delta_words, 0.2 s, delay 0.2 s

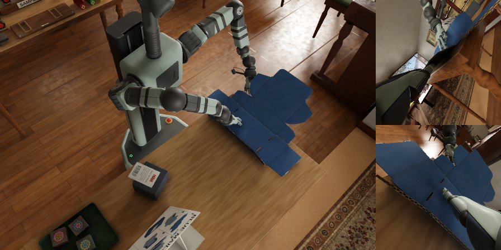R 200 1225 772, -15 98 -11, 80 18 58, 21, tips 47 87 62, 21 114 89, 3 128 86, -14 116 89. L 348 1271 995, 4 88 -48, -7 48 88, 24, tips 47 -87 62, 22 -120 82, 4 -127 87, -15 -122 82. Base. Camera 2017, 1 84 54, 100 -1 0

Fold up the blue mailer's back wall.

R left 3 down 6 near 2 tipnear 1 tipleft 2 close 1t501500500i500504496m500495505r500504496 L right 3 up 33 near 1 tipaway 8 cw 8 open 2t501500500i500499498m500498497r499500499 B500500500
